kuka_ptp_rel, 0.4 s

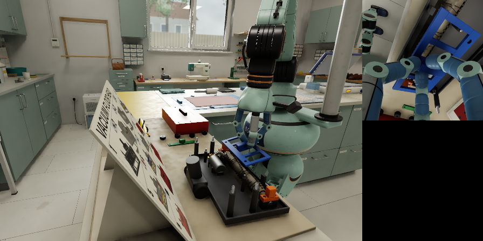R joints -41 25 107 -5 44 49, 359 311 132, 0 0 -100, 100 -8 0, 10, tips 0 -11 145, 13 6 146, -12 6 146. Torso joints 311. Base. Camera 690 705 353, -30 -90 -33, -95 31 2

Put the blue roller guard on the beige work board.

PTP_REL {A1 7.82, A2 -14.27, A3 14.27, A4 -2.85, A5 -4.21, A6 -7.40}
GRIP(0.0)
SET_index({index_x -0.4, index_y 1.4, index_z 0.0})
SET_middle({middle_x 1.0, middle_y 1.1, middle_z 0.1})
